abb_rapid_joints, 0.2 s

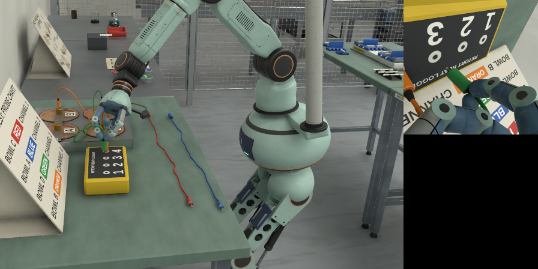R joints -10 32 100 84 36 -123, 578 258 117, 36 68 -64, 31 56 77, 15, tips 0 28 101, 7 3 144, -9 5 144. Torso joints 266. Base. Camera 641 1574 689, -24 -89 -39, -97 24 5
MoveAbsJ [-9.9,32.4,99.6,84.3,36.3,-122.9], vmax, fine, tool0;
g_MoveTo 15.0;
Set_thumb [0.0,28.3,101.3];
Set_index [7.2,3.3,144.0];
Set_middle [-9.1,4.7,143.6];
Set_torso [265.5];
Set_base [0.0,0.0,0.0];

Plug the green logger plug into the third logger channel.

MoveAbsJ [-9.7,32.4,99.8,84.6,36.6,-123.2], vmax, fine, tool0;
g_MoveTo 0.0;
Set_thumb [0.0,28.2,101.6];
Set_index [-5.3,2.0,137.2];
Set_middle [2.8,3.3,137.7];
Set_base [-0.1,0.2,0.0];
